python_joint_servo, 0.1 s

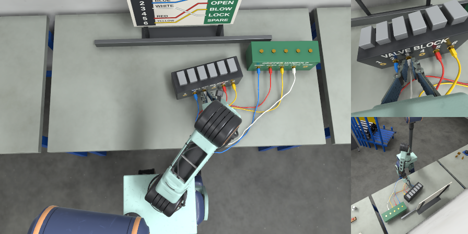R joints 38 34 -7 137 -67 -40 -165, 439 -182 68, 64 14 -76, 23 -97 1, 14. Torso joints 424. Base. Camera 76 -34 1352, 20 -1 -98, -4 -100 0
arm.servo_j([0.657, 0.592, -0.118, 2.389, -1.174, -0.695, -2.888])
arm.gripper.move(0.014)
torso.move(0.424)
base.move(0.000, 0.000, 0.000)

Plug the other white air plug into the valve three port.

arm.servo_j([0.659, 0.592, -0.120, 2.393, -1.174, -0.697, -2.892])
arm.gripper.move(0.025)
